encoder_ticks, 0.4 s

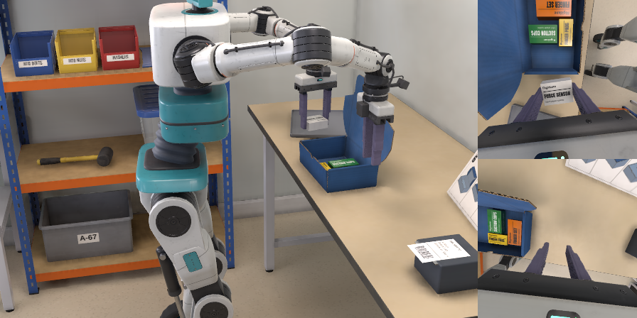R joints 109 35 -122 89 107 -70 37, 512 -214 152, 0 0 -100, 17 -99 0, 44. L joints 82 41 -91 108 82 -86 -6, 431 167 116, 0 0 -100, -95 -31 0, 69. Torso joints 389. Base. Camera 26 -1814 857, 7 92 -40, 100 -9 -2
3285,2449,659,3060,3261,1251,2467,44,2976,2520,1018,3271,2983,1065,1982,69,389,0,0,2048

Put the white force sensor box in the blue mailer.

3285,2449,659,3061,3261,1251,2467,44,2946,2358,1009,3156,2950,1086,1936,56,389,0,0,2048
